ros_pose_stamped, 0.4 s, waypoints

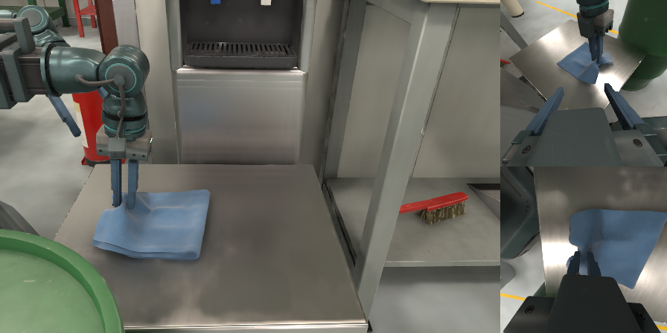R 331 -432 488, -10 10 -99, 70 -70 -14, 13. L 381 -275 571, 0 -76 -65, -100 0 0, 80. Camera 56 -971 909, 64 57 -52, 68 -74 3
right_pose: {position: {x: 0.3312, y: -0.4320, z: 0.4883}, orientation: {x: -0.922, y: -0.381, z: 0.026, w: 0.064}}
right_gripper: {position: 0.0131}
left_pose: {position: {x: 0.3815, y: -0.2746, z: 0.5707}, orientation: {x: 0.642, y: -0.641, z: 0.299, w: 0.297}}
left_gripper: {position: 0.0800}

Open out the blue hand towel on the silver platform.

right_pose: {position: {x: 0.3307, y: -0.4311, z: 0.4880}, orientation: {x: -0.922, y: -0.381, z: 0.026, w: 0.063}}
right_gripper: {position: 0.0101}
left_pose: {position: {x: 0.3814, y: -0.2746, z: 0.5706}, orientation: {x: 0.641, y: -0.641, z: 0.299, w: 0.297}}
